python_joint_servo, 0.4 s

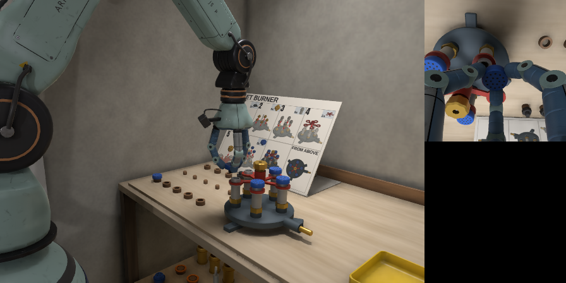R joints 0 16 111 0 45 -62, 428 2 148, -1 0 -100, 46 89 0, 26, tips 0 -21 146, 18 10 146, -18 12 147. Torso joints 255. Camera -91 -538 379, 63 74 -23, 76 -65 0
arm.servo_j([-0.005, 0.285, 1.933, 0.002, 0.780, -1.088])
arm.gripper.move(0.026)
arm.move_thumb(0.000, -0.021, 0.146)
arm.move_index(0.018, 0.010, 0.146)
arm.move_middle(-0.018, 0.012, 0.147)
torso.move(0.255)

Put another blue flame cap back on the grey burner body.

arm.servo_j([0.032, 0.293, 1.930, 0.010, 0.775, -1.130])
arm.gripper.move(0.012)
arm.move_thumb(0.000, -0.010, 0.142)
arm.move_index(0.005, 0.003, 0.140)
arm.move_middle(-0.005, 0.002, 0.140)
